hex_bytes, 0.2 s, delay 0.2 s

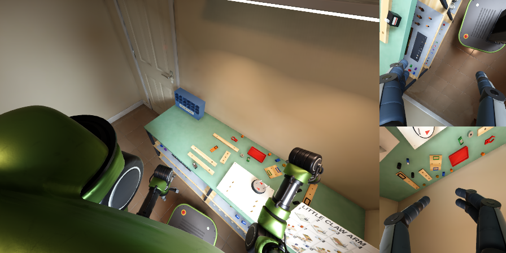R 548 650 221, 39 82 42, -46 -22 86, 49, tips 0 -34 145, 12 32 147, -12 32 147. L -132 874 185, 9 97 24, -31 26 -91, 126, tips 0 75 145, 12 -74 147, -12 -74 147. Base. Camera 1809, 0 79 61, 100 0 0

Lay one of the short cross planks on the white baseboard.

7FE7EC7FA8008008009B980080080080080080080080080080B80B7F78008008000008008008008008008008008008007FC7FC800
